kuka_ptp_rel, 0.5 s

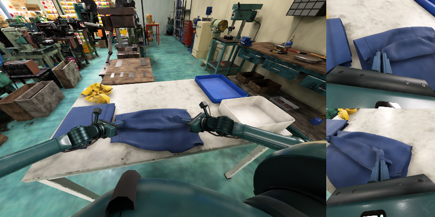R joints 6 67 -32 125 -151 32 34, 462 -237 66, 74 37 -55, 45 -89 0, 3. L joints 61 49 -88 105 -153 28 47, 544 105 53, 65 -51 -56, -62 -79 0, 4. Torso joints 376. Base. Head -15 42. Camera 110 -22 510, 72 -19 -67, -26 -97 0

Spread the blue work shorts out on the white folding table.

R: PTP_REL {A1 -1.24, A2 0.84, A3 0.29, A4 0.69, A5 -0.14, A6 -0.61, A7 0.47}
R: GRIP(2.6)
L: PTP_REL {A1 -0.34, A2 0.51, A3 -0.05, A4 0.91, A5 -0.05, A6 0.28, A7 -0.18}
L: GRIP(0.0)
